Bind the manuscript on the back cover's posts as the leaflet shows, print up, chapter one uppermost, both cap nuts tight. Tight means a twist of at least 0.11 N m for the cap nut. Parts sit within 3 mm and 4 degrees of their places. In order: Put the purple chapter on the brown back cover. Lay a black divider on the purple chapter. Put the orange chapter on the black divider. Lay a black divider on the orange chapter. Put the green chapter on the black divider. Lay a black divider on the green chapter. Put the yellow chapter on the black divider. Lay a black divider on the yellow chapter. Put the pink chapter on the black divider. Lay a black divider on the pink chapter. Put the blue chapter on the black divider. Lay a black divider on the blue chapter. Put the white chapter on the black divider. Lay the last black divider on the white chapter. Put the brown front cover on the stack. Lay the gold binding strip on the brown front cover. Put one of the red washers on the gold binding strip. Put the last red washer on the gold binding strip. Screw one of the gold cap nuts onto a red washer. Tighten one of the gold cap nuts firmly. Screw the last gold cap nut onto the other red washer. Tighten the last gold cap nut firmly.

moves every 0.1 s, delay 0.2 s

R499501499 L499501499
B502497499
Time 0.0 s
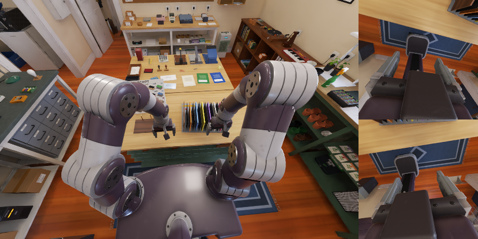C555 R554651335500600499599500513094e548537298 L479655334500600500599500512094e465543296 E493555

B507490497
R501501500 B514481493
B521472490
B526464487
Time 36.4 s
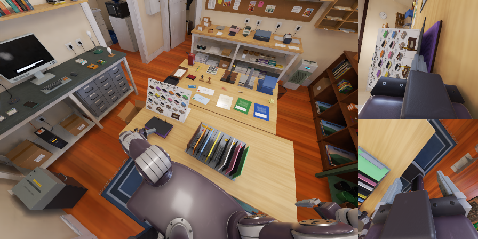C554 R631651242500600500540500408094e592538237 L449715385585516551491598484001e430652329 E533554

hold
hold
hold
hold
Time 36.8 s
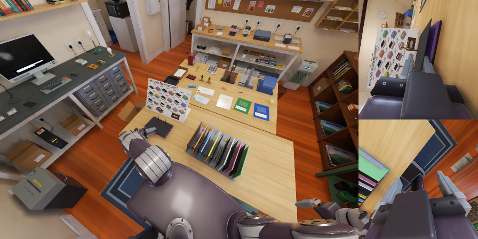C554 R631651242500600500540500408094e592538237 L449715385585516550491598483027e430652329 E533554

L494501491
L489501483
L488501481
L490500484500501500503
L494498490500501499500
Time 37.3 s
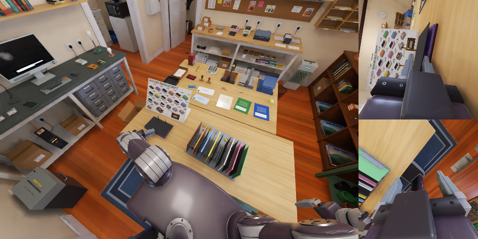C554 R631651242500600500540500408094e592538237 L446715380585517551491598483027e427651327 E533554

L499494496499500498500
L505482500495500495500e490470512
L511468503492500491500e487457518
Re496498500 L522458508488498488500e494448522
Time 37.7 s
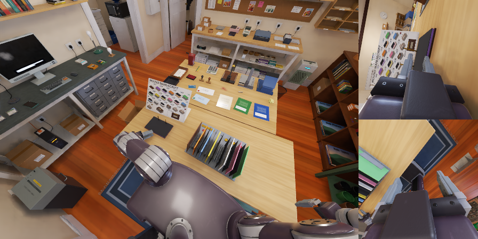C553 R631651242500600500540500408094e592538237 L444713377585515550493598482030e425649325 E533554

Re495498500 L532454514484496487500e503444526
L540458521479492485500
L545466525474488485500
L550477522469486487500
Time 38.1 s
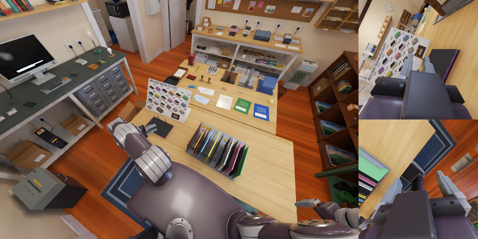C553 R631651242500600500540500408094e592539237 L456695382584510553513592462030e423629334 E533554

L554486515466485488500
L555495505463483491500
L553503495462483494500
L550507487463482498500
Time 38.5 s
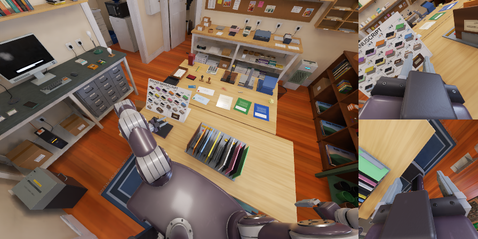C554 R631652242500600500540500408094e591539237 L477686391574523564541560431030e436608347 E533554

L547508482464482502500
L543504479468480504500
L538498479473479506500
L536492477479480506500
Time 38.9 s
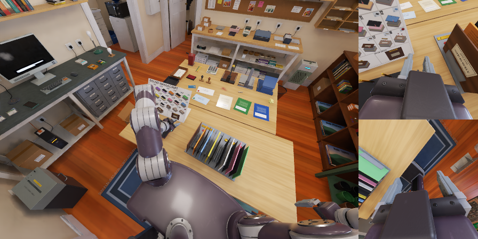C554 R631652242500600500540500408094e591539237 L499688386556557560564517425030e462590354 E533554

L535487473484480505500
L532484465487481504500
L531482458489484503500
L530482451492492502500
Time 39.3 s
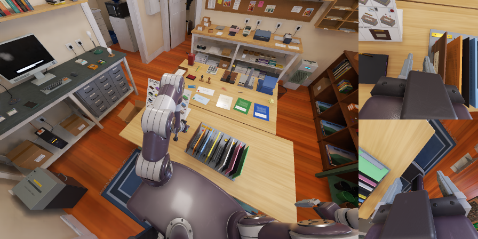C554 R631652242500600500540500408094e591539237 L513684376535576554582503443030e494573347 E533554

L529485448494500502500
L523489455495506502500
L517493465497509501500
L510498477498508501500
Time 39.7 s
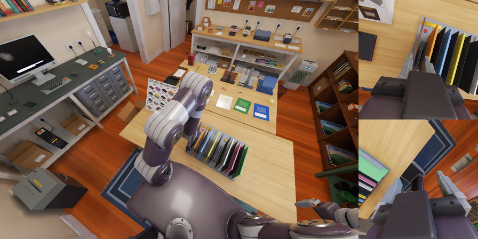C553 R631652242500600500540500408094e591539237 L526676356524584548589500455030e514560329 E533554

L504502488499505501500
L501502496
hold
hold
